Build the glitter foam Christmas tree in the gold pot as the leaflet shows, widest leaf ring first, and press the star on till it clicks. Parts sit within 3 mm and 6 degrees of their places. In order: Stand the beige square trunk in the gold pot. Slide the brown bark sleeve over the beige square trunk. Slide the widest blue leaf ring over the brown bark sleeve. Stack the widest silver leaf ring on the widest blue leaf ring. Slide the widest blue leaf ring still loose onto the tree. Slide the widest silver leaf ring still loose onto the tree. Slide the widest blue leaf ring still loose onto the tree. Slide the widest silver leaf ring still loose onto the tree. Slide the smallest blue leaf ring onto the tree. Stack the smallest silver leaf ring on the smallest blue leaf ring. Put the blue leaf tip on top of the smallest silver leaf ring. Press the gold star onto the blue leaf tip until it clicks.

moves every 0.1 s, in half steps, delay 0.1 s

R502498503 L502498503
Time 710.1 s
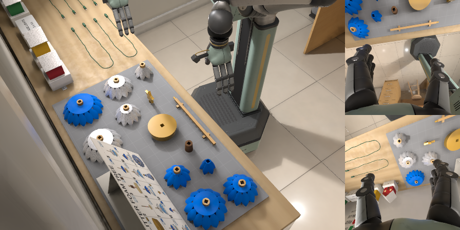C554 R438723537500600500534500406126t500425645i523574647m500574647r477574647e471652605 L528726459500600500466500594126t500576645i523426647m500426647r477426647e602651470

B499503501
B497511505
B495521510
B492532516
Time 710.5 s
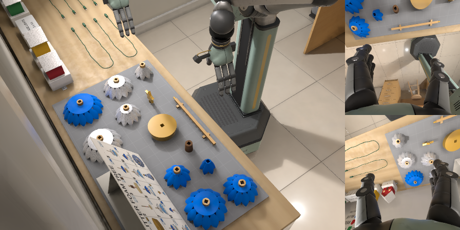C554 R441723533500600500536500407126t500425645i523574647m500574647r477574647e473651600 L532726456501600500464500593126t500576645i523426647m500426647r477426647e606651467

B489541520
B487548523
B485554526
B485556527
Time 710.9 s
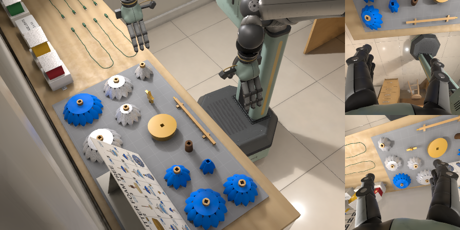C554 R456723510500600500541500409126t500425645i523574647m500574647r477574647e482651583 L552726439500600500459500591126t500576645i523426647m500426647r477426647e621652457

B484557528
B485556527
B486553525
L497496507 B487549524
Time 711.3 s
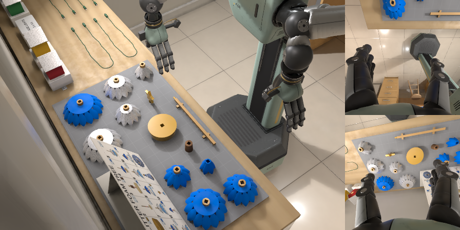C554 R481723477500600500549500413126t500425645i523574647m500574647r477574647e502651549 L583726415500600500451500587126t500576645i523426647m500426647r477426647e654651438

B489541521
B491533516
B493524512
B497513506
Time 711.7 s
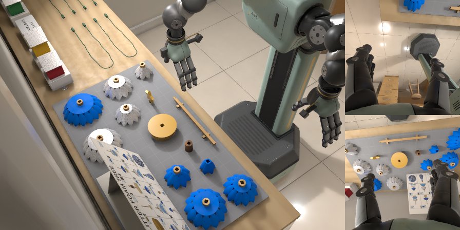C554 R496723461500600500554500416126t500425645i523574647m500574647r477574647e512651536 L600726404500600500447500585126t500576645i523426647m500426647r477426647e668651431

hold
hold
hold
hold
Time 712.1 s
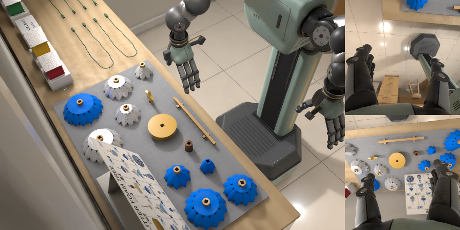C554 R496723459500600500554500416126t500425645i523574647m500574647r477574647e514652533 L601726403500600500446500584126t500576645i523426647m500426647r477426647e671651429

hold
R506498501
hold
hold
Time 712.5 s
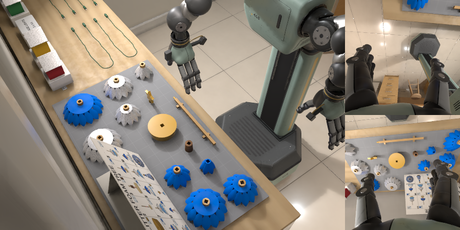C554 R498723459500600500554500416126t500425645i523574647m500574647r477574647e514651532 L603726402500600500446500584126t500576645i523426647m500426647r477426647e672651429

hold
R502498503i500504498r500504498
Ri500513494r500513494
Ri500518490r500518490
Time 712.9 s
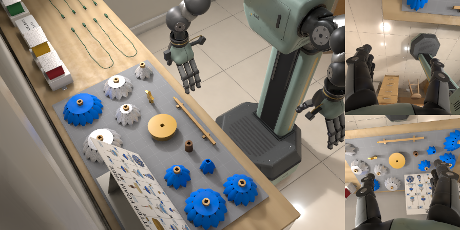C554 R497723459500600500554500416126t500425645i523578645m500574647r477578645e514651532 L602726403500600500446500584126t500576645i523426647m500426647r477426647e671651429

Ri500523485r500523485
Ri500516489r500516489
Ri500511492r500511492
hold
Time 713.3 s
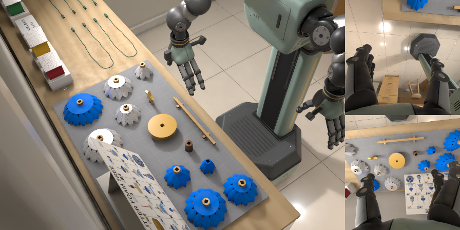C554 R497723459500600500554500416126t500424645i523599632m500574647r477599632e514651532 L602726403500600500446500584126t500576645i523426647m500426647r477426647e671651429

hold
R487504509497512502500t500501500m500499500e490500510 L501504504501486502500t500498500i500502500m500502500r500502500e500496503
R469510515493528507500t500505500m500495500e478496528 L500512507505466504500t500495500i500505500m500505500r500505500e504492512
R443518523486550512500t500508500m500492500e471490545 L498524514507442507500t500492500i500508500m500508500r500508500e509488520
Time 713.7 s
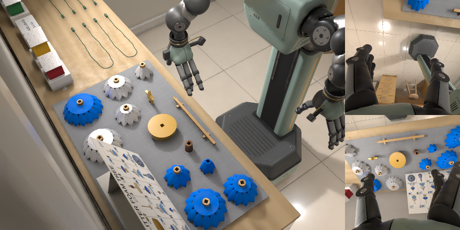C554 R494724460497600498545500411126t500426645i523602629m500572647r477602629e512651535 L602728403499600502436498577126t500573645i523429647m500429647r477429647e672650430

R420524530482568516500t500510500m500491500e468486555 L496534518510422510500t500490500i500509500m500509500r500509500e517494520
R404532534477580516500t500510500m500490500e459498556 L491540521514406510500t500490500i500510500m500510500r500510500e520508511
R398536533473584517500t500509500m500490500e448520552 L485544523519402509500t500492500i500510500m500510500r500510500e524534488
R396544533469586515500t500507499m500489499e438536551 L477546526522400507500t500493500i500511500m500511500r500511500
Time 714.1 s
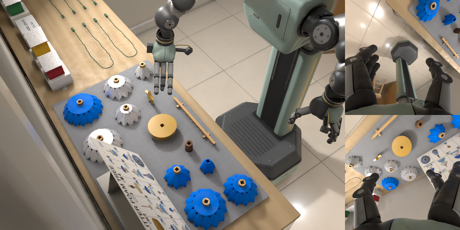C554 R474731466481598489491487401103t500438646i523602629m500559647r477602629e503651548 L600736407489599509403487521103t500562645i523441647m500441647r477441647e676653432

R398550533465586513500t500506499m500489499e438544551 L469544529523398505500t500494500i500511500m500511500r500511500
R402554535461582511500t500506500m500489500e438556551 L461542535527398503500t500494500i500511500m500511500r500511500
R405556536460580509500t500507500m500489500 L453538541530402501500t500493499i500511500m500511500r500511500
R405556536456576507500t500508500m500489500 L444532545532404497500t500492499i500511500m500511500r500511500
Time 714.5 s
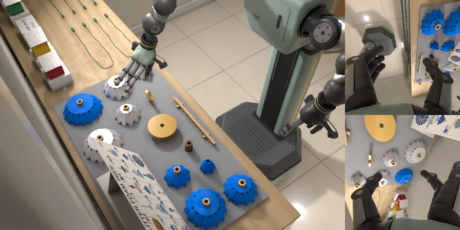C554 R452743473464591480438460432083t500445645i523602629m500546647r477602629e490662559 L591746414477596516416489447083t500555646i523454647m500454647r477454647e680667424

R403558532453574506500t500509500m500489500e449576553 L438530551534404493500t500491500i500512500m500512500r500512500
R403560532449572504500t500509499m500489500e451588552 L433528558536404489500t500491500i500512500m500512500r500512500
R407556532450566502500t500509499m500494500e457598553 L434524559536408489500t500490500i500512500m500512500r500512500
R431542527460548502500t500509500m500495500e469586542 L449516546529430489500t500490500i500511500m500511500r500511500
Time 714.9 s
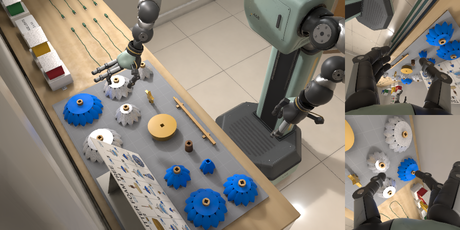C554 R430755480448581473418444490061t500454645i523602629m500533646r477602629e480680571 L577752426471593522472514405059t500545645i523468647m500468647r477468647e673680413

R455528520471530501500t500509500m500496500e481566536 L463510531520456491500t500490500i500506500m500506500r500506500
R466518514477522502500t500510500m500496500e486558525 L467508523514468492500t500490500i500504500m500504500r500504500
R466520514478522501500t500507500m500499500e489570525 L467508523514470492500t500489500
R464522516480522499500t500507499i500498502m500487497r500498502e491574521 L466506524514470492500t500489500
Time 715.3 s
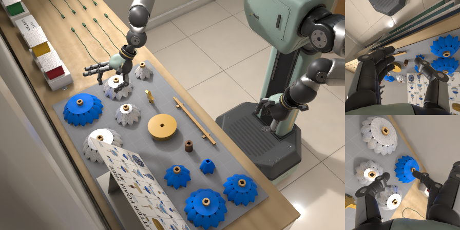C554 R421761483442575469419444518048t500464645i523602629m500530647r477602629e477694578 L569755432471592526501527404041t500534645i523475647m500475647r477475647e664677409

R458528517474526499500t500501500i500500499m500499500r500500499e496574525 L456512524519464489500t500491498i500506499m500506499r500506499
R441538520460536499500t500503500e499592537 L434524532524450483500t500499500i500501500m500501500r500501500e404430492
R427550525450542496500t500503500e507608541 L416534540530438476500t500498500e373436490
R416556528442546495500e515610538 L402538555530430469500t500498500i500498500m500498500r500498500
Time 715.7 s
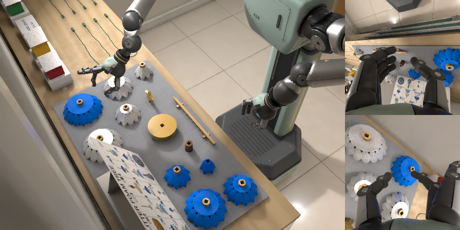C554 R411767486436569466425453546043t500467645i523600632m500527646r477600632e476707583 L558759437472591530533538414032t500528645i523478647m500478647r477478647e653668408

R416558528439546494500t500502500i500502498r500502498e525614531 L399544565526424464500
R423556526440542496500e531610520 L401546568519418462500
R430548523446536497500i500502498r500502498e533596501 L409544565512418462500
R452532515461526501500e526568491 L426538555504428468500e367524516
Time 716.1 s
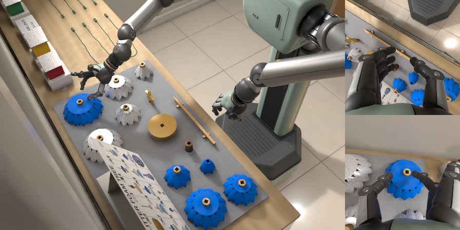C554 R393780492427557462445484582042t500469645i523598633m500529646r477598633e481731589 L536769451480593531583533455032t500526645i523476647m500476647r477476647e617660408

R476516507477514502500i500502498r500505495e516538488 L445530539497440475500e402538511
R490506500484508502500e511526487 L456526529495446479500e422570497
R494502499491504501500e508518487 L466522522494456485500e441588486
L484512509497476492500e470560489
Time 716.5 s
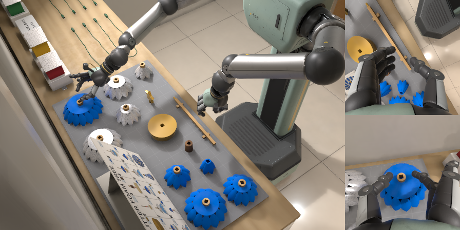C554 R387785494423551462455499589042t500469645i523596635m500529646r477598633e486742588 L523777460487597521599513499032t500526645i523476647m500476647r477476647e591674409

L498502501499492498500
hold
hold
hold
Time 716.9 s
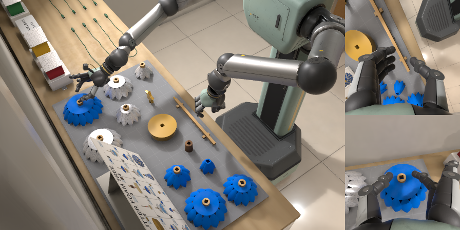C554 R386784494423550461455499589042t500469645i523595635m500529646r477598633e486742588 L523777461488597521599512503032t500526645i523476647m500476647r477476647e590676409

hold
hold
hold
R504494499
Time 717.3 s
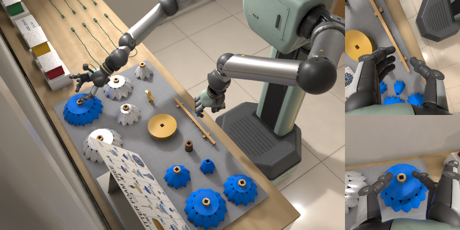C554 R386784494423550461455499589042t500469645i523595635m500529646r477598633e486742588 L523777460488597521599512503032t500526645i523476647m500476647r477476647e590676409

L504496499
hold
R503498500 L503498500
hold
L503498500
L511490492502500503500
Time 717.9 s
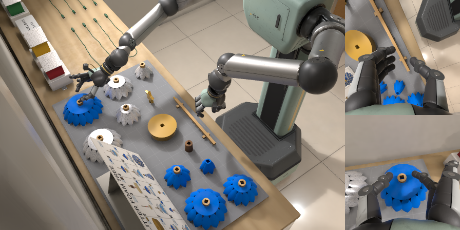C554 R387784494423550461455499589042t500469645i523595635m500529646r477598633e486742588 L523777460488597521599512503032t500526645i523476647m500476647r477476647e590676409

L526478481506500508500e550488484
L543460464509500513500e589476476
L558444451513500515500e624476474
L567436442517498517500e647482479
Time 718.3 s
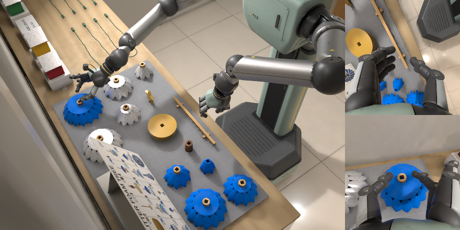C554 R387784494423550461455499589042t500469645i523595635m500529646r477598633e486742588 L529770455481595525598519503032t500526645i523476647m500476647r477476647e609672404

L569432439518498519500e660500487
L570430440518500519500
L573432441518500519500
L575436439518498519500
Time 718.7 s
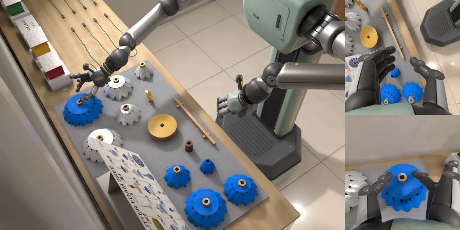C554 R387784494423550461455499589042t500469645i523595635m500529646r477598633e486742588 L542757443469588536595531507032t500526645i523476647m500476647r477476647e637674401

L576438438518498519500
L571442442517500517500
L565448449518500519500
L551476471518498522500
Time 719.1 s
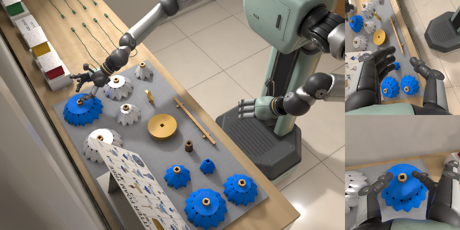C554 R387784494423550461455499589042t500469645i523595635m500529646r477598633e486742588 L557744430455576548589544513032t500526645i523476647m500476647r477476647e665696405

L540506491517494524500e550604536
L525538514519492526500e549610551
L516560533520492528500e545612564
L509570543521492529500e543612578
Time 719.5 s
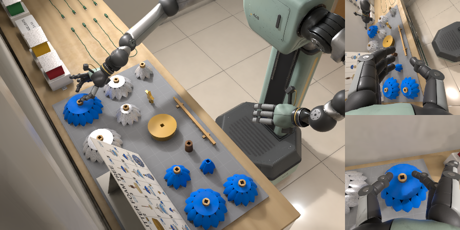C554 R387784494423550461455499589042t500469645i523595635m500529646r477598633e486742588 L565744427441559555579557524032t500526645i523476647m500476647r477476647e676721413

L507572544519490530500e540600587
L508572546520490532500e536590595
L508572546519490530500e528574595
R501498502 L503568542516490526500e518556580
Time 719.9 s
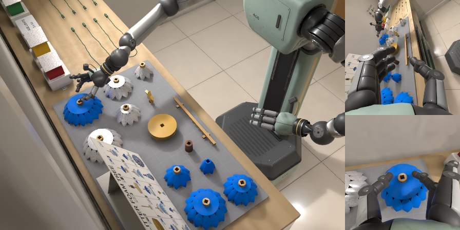C554 R387784494423550461455499589042t500469645i523595635m500529646r477598633e486743588 L566759436426534558562569539032t500526645i523476647m500476647r477476647e686744432

L496562540513490518500
L484544533504490502500
L473526527495490486500
L462512522490490475500e481514487
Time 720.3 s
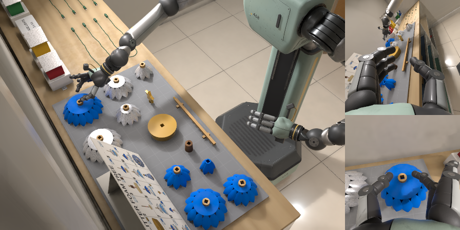C554 R387784494423550461455499589042t500469645i523595635m500529646r477598633e486742587 L565772444419519555550571549032t500526645i523476647m500476647r477476647e688753446

L455506520487490468500e468512466
L452504519484488464500
L451502518484488464500
L456500517487490468500
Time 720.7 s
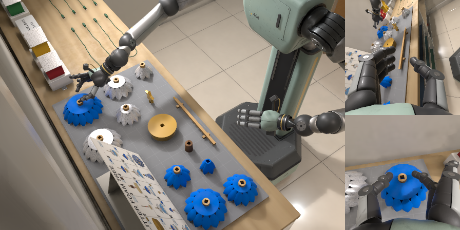C554 R387784494423550461455499589042t500469645i523595635m500529646r477598633e486742587 L555775449421542546561564547032t500526645i523476647m500476647r477476647e682755440

L457500516486492470500
L464500516486492473500
L469500515488492476500e417472424
L472500515492492479500e413482439
